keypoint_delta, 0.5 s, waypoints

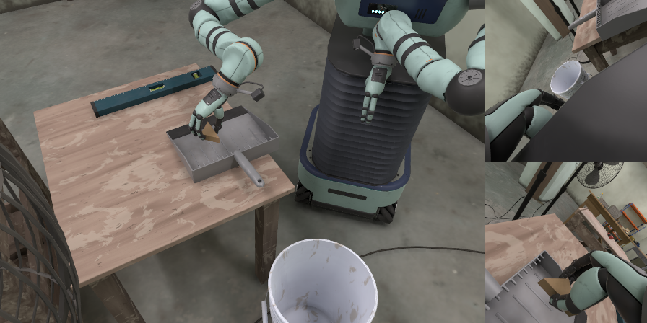R -101 624 670, -6 100 -4, -87 -7 -48, 24, tips 13 20 105, 18 56 105, 3 58 105. L 322 649 788, 3 100 8, 30 -9 95, 81, tips 13 10 103, 18 -89 104, 3 -90 105. Camera 1262, -2 74 68, 100 3 0

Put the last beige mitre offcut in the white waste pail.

R662492387477499489516499488t501514497i499492498m500494498 L500500500
